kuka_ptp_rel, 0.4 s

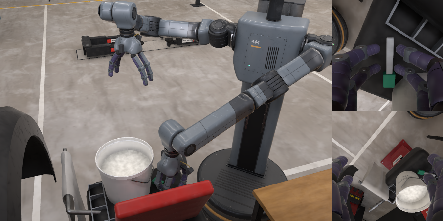R joints 63 85 -38 96 -90 115 100, 498 -478 350, 0 0 -100, 0 100 0, 151, tips 22 -87 176, 22 87 176, -22 87 176, -22 -87 176. L joints 84 -23 -145 10 -40 76 14, 720 -168 36, 1 1 -100, 96 -27 0, 30, tips 22 24 176, 22 -24 176, -22 -24 176, -22 23 175. Torso joints 607. Camera 1432 171 933, -74 -38 -56, -45 89 0

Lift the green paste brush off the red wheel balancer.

R: PTP_REL {A1 -0.62, A2 0.31, A3 0.19, A4 0.30, A5 0.15, A6 -0.47, A7 0.05}
L: PTP_REL {A1 -0.29, A2 -0.20, A3 -2.21, A4 -0.30, A5 2.14, A6 -0.29, A7 -0.27}
SET_torso({t1 -13.9})
